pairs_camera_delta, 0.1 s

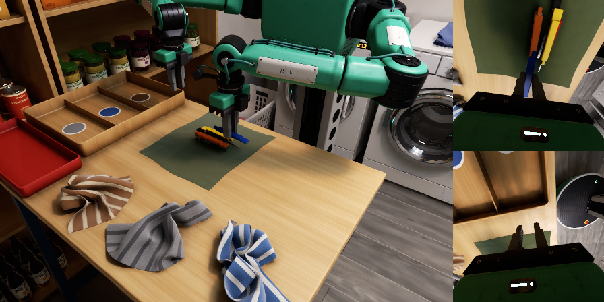R -157 -211 1072, 1 81 58, 63 -45 63, 24. L 10 -53 889, 1 81 58, 62 -46 63, 15. Base. Camera 551, -1 -81 -58

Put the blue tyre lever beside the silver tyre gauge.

R: position x=+0 y=+0 z=-1 rotation rx=-0.1 ry=+0.0 rz=+0.0 | L: position x=-18 y=-16 z=+22 rotation rx=+0.0 ry=-0.1 rz=-0.2 grip=-3
